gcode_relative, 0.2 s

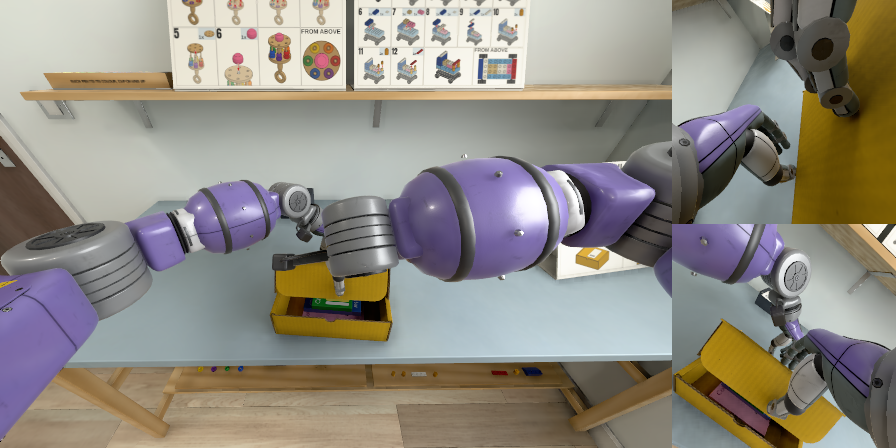R 489 -5 149, 9 0 -100, 99 4 9, 60, tips 15 10 125, 21 85 125, 4 85 125, -13 82 122. L 624 -4 56, 0 0 -100, -44 90 0, 26, tips 15 -26 124, 21 -67 125, 4 -67 125, -12 -68 122. Base. Head 0 36. Camera 194 0 475, 81 0 -58, 0 -100 0

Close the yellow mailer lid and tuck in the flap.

T1 G91 G1 X0.5 Y0.5 Z-5.4 A0.7 B-5.7 C0.5 S50.9
T1 M100 (thumb) 0.9 3.4 -0.1
T1 M100 (index) 0.1 -2.8 -0.6
T1 M100 (middle) 0.0 -1.8 0.0
T1 M100 (ring) 0.0 -1.9 0.0
T2 G91 G1 X0.0 Y0.0 Z0.0 A0.0 B0.0 C0.0 S25.8
